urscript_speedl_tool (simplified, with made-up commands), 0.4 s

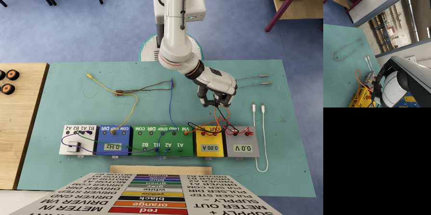R 185 621 214, 14 87 -48, 99 -9 12, 0, tips 24 53 155, 26 78 157, 9 64 89, -14 61 79, -31 60 72. Base. Camera 774, -4 95 32, 100 5 0

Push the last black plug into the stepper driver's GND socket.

speedl(in_tool([-0.009, -0.097, -0.025, -0.15, -0.37, -0.12]), a=5)
rq_move(255)
set_thumb([0.000, 0.000, 0.000])
set_index([0.000, 0.000, 0.000])
set_middle([0.000, 0.000, 0.000])
set_ring([0.000, 0.000, 0.000])
set_little([0.000, 0.000, 0.000])
set_base([0.000, 0.000, 0.000])
